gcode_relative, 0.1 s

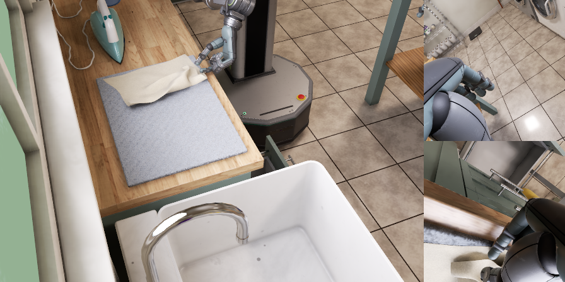R 517 -475 898, 13 -94 -31, 40 34 -86, 4, tips 18 40 148, 19 71 149, 8 52 89, -12 48 78, -26 47 70. L 729 266 1005, 0 0 -100, -100 0 0, 114, tips 18 13 147, 25 -124 148, 5 -124 149, -15 -125 145, -33 -123 122. Camera 1721 -848 1879, -64 21 -73, 34 94 -3

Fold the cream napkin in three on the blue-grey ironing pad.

T1 G91 G1 X-3.6 Y-0.9 Z3.5 A2.0 B-3.0 C-1.6 S6.5
T1 M100 (thumb) 0.1 -3.3 0.7
T1 M100 (index) -0.6 2.0 0.3
